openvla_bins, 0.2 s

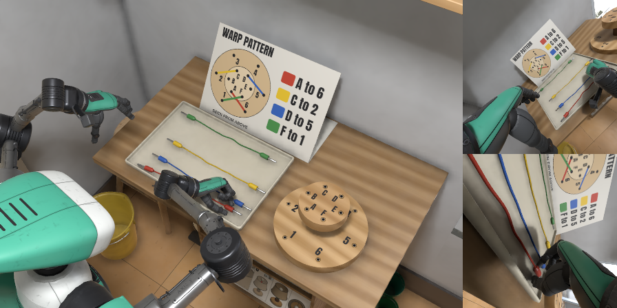R -12 153 1548, 57 73 38, 56 -68 47, 9, tips 15 30 124, 15 63 125, 6 44 75, -10 40 66, -21 39 59. L -315 -72 1417, 5 59 80, -72 58 -38, 96, tips 15 12 123, 21 -106 124, 4 -106 125, -13 -107 122, -28 -104 102. Base. Camera 1356, -5 -59 -80

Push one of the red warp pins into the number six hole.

128 128 128 128 128 128 20 128 130 128 128 126 128 128 128 128 128 128 128 128 128 128 128 128 128 128 128 128 255 128 128 128 128 128 128 128 128 128 128 128 128 128 128 128 128 128 128
